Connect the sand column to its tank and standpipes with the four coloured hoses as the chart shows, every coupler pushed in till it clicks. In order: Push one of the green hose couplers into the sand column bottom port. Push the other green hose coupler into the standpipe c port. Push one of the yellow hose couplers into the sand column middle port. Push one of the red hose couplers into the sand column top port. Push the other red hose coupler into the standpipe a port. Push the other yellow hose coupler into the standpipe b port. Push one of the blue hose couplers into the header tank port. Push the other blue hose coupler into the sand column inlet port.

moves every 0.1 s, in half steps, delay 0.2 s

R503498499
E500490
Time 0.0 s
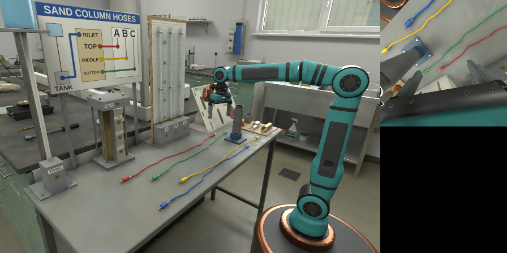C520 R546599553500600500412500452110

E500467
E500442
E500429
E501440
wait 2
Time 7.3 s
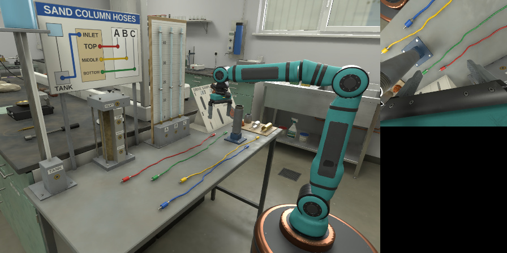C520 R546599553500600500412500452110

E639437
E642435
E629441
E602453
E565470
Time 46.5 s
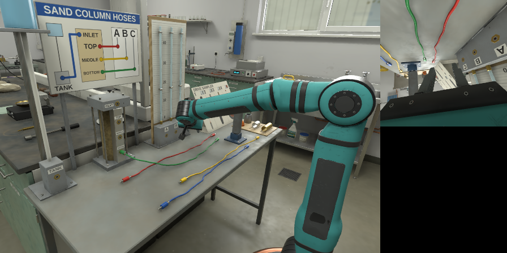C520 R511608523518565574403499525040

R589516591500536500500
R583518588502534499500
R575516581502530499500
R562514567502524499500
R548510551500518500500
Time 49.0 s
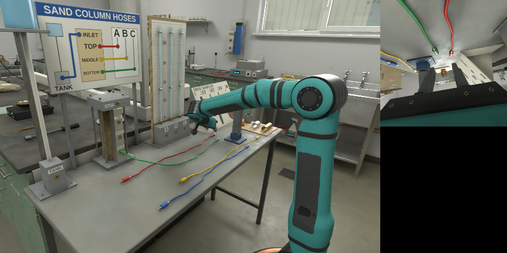C520 R538618551541565564416499554040

R536554519
R532548517502496499500
R525542513
R517536508
R509530504
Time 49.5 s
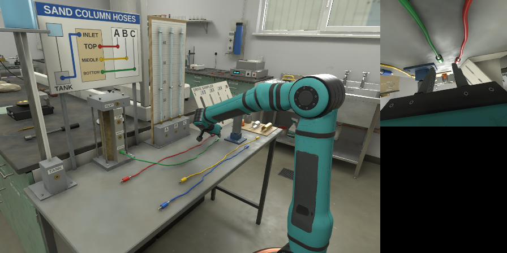C520 R544628555540565565415500553040

R504526500
R501520497
R501516497
R501512497
hold
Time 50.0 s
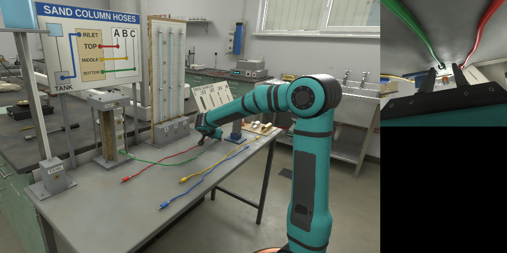C520 R545634556540564565415500552040

hold
hold
R501504497498500501460
R502504496
hold
hold
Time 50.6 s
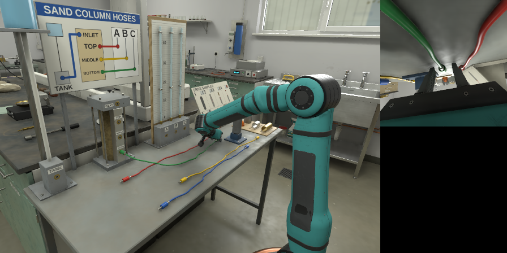C520 R545635555540564566415500552036

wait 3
R503500498
R503498498
R503492498
R503486498
R502478499
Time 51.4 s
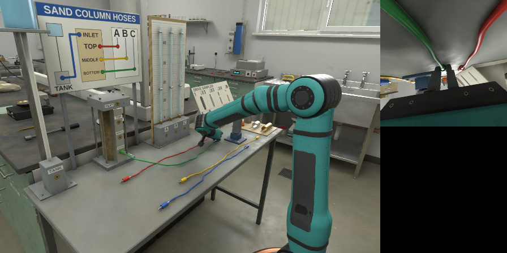C520 R545634555539565565415500552014

R501474497
R498474497500496500500
R494476494500492500500
R488474491501486502500
R482470490503480501500
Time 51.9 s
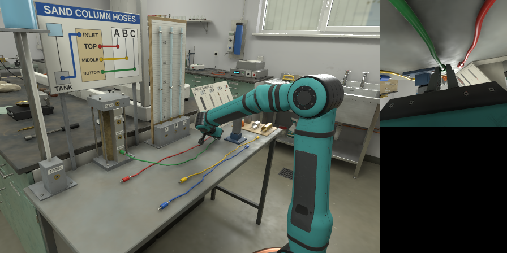C520 R545631555539565565414500551014

R480468489503476501500
R477466487500472500500
R477470489500470500500
R475474489500468500500
R475482491501468502500
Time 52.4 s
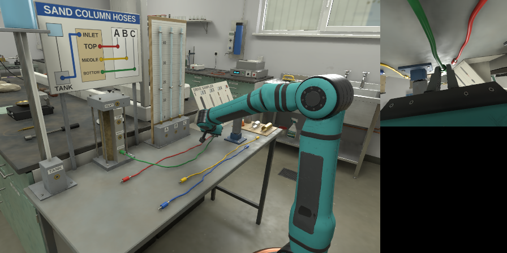C520 R542626554530565570408500539014

R474488492501468502500
R472490492501468502500
R473492493500468500500
R472494494500468500500
R473494495500468500500
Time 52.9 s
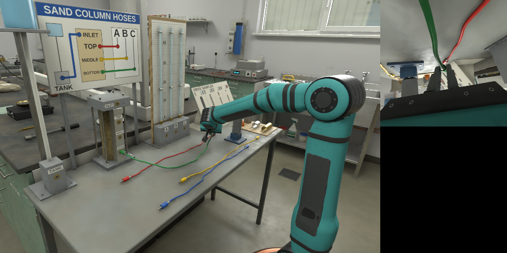C520 R537624552515565575402499520014

R473494496500468502500
R473494495500468502500
R474494495500468502500
R472494496502468500500
R472494497502468500500
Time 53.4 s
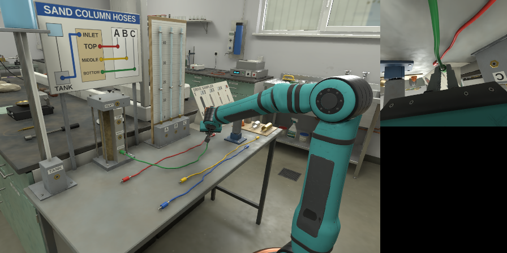C520 R531623552498565576400499497014

R472494498502468500500
R472494499500468500500
R472494500500468500500
R472496499500468500500
R471496499500468502500
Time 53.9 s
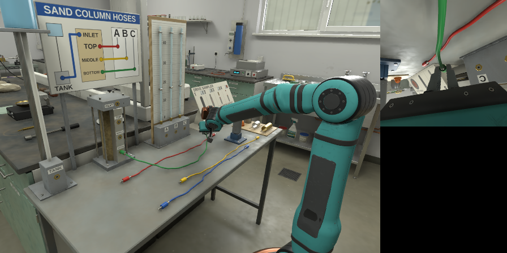C520 R526623552484564575402500479014

R471496500499468502500
R472494501499468502500
R471494504502468501500
R471494503502468501500
R471496504502468501500
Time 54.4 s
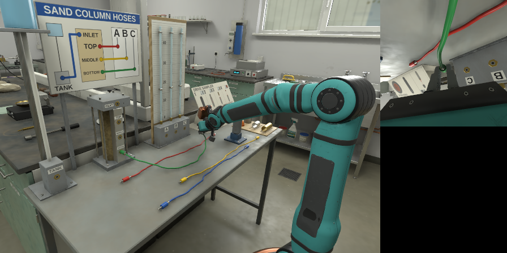C520 R521622552469565569409499459014

R470496505500468500500
R469496505500468500500
R468496506500466500500
R467494506502466501500
R468494509502468501500
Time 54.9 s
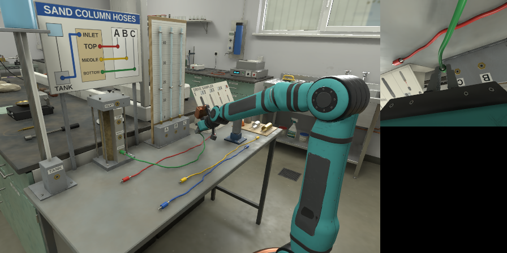C520 R515622553454565561420500440014

R470496509502470501500
R472496507501472501500
R477494506501476501500
R483496503501480501500
R490496501
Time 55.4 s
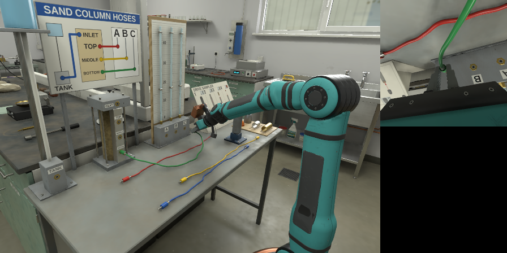C520 R510622555444564552432500427014

R494496500
hold
hold
hold
R496496501
R490494503
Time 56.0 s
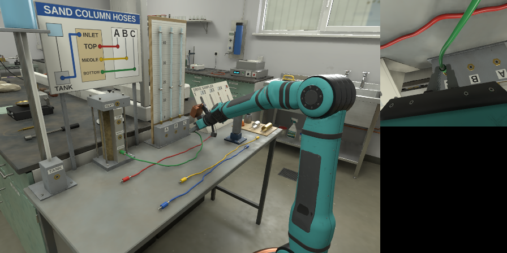C520 R508622556440564548437500422014

R485494507
R481494508
R482494509
R483496508
R488496507
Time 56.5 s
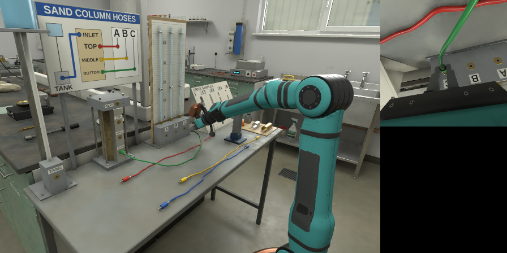C520 R506621557440564548437500422014

R491496505
R495496504
hold
hold
hold
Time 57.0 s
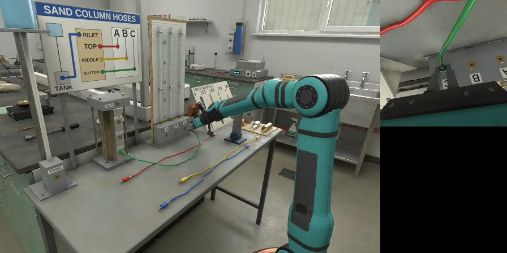C520 R504621558440564548437500422014

R499498498
R497498500
R496498501
R494498502
R493496503
R491496505
R491496505
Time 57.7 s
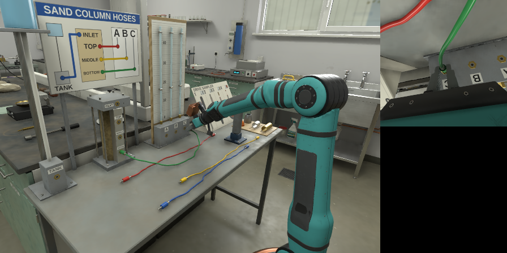C520 R503621559440564548437500422014

R491496505
R491496505500500500500
R489498506
R489498506
R491498508
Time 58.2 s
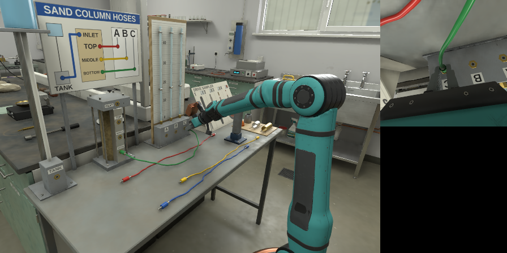C520 R502621560440564548437500422014

R489498509501500502500
R488500510
R486500511
R486500511
hold
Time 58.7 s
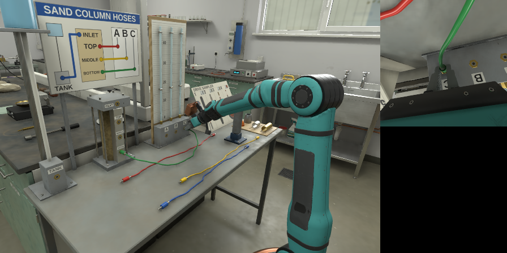C520 R500621561440565548437499422014

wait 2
R492500506
R495498504
R498498501
R500498497
R503498495
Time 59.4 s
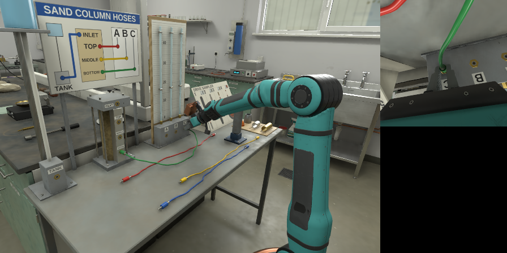C520 R500621561440565548437499422014

R505498493
hold
hold
hold
R502496496499500498526
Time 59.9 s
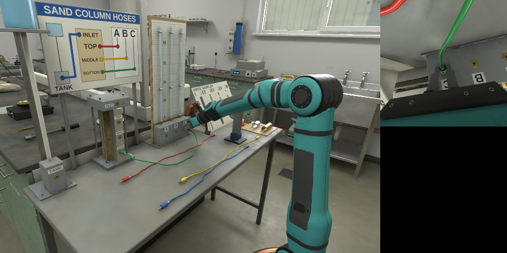C520 R500621561440563549437500423014

R500496497
hold
hold
R500496497
R505490493
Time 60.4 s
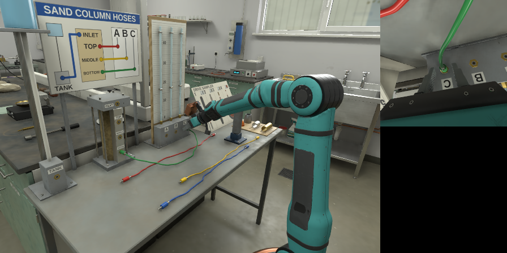C520 R500621561440564548437499423040

R513482487
R523472481
R533464473
R537458470
R530466473
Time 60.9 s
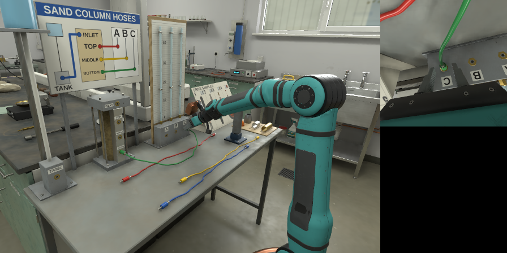C520 R503619559440564548437499423040

hold
hold
hold
hold
R505492483500494500500
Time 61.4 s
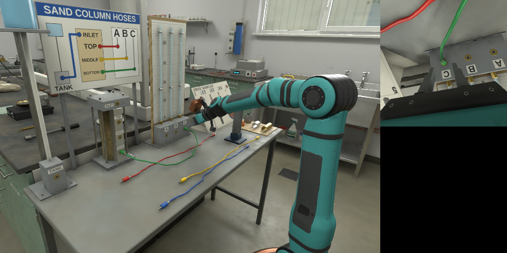C520 R506615556440564548437499423040

R508486468500490500500
R510478446500482500500
R513474426500474500500
R513472410500468500500
R515472399500464500500
R511480395500460500500
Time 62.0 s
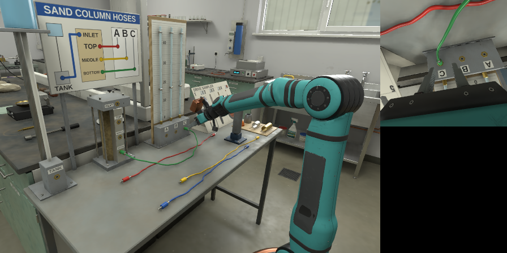C520 R508612549436564543444500417040

R510486393500460500500
R506492393500458500500
R503496394500458500500
R503496396500458500500
R502498396500458500500
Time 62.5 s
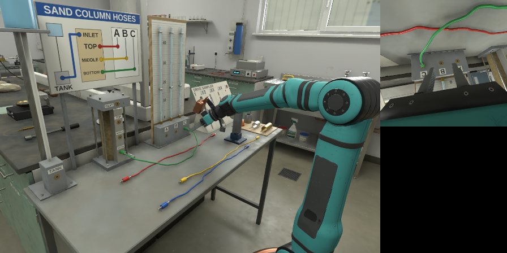C520 R510609530428564526466500406040

R501500396500458500500
R500500396498458500500
R500502397498458500500
R499504398498458500500
R497504400500458500500
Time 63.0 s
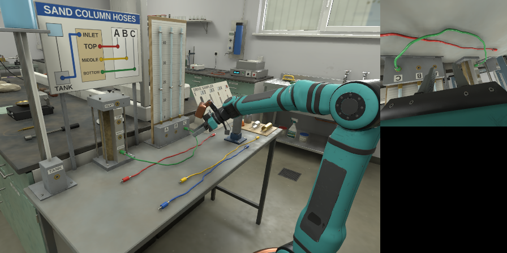C520 R510609513424564508490501401040

R496506400500458500500
R493508401500458500500
R493510401498458500500
R491512403498458500500
R488512403498458500500
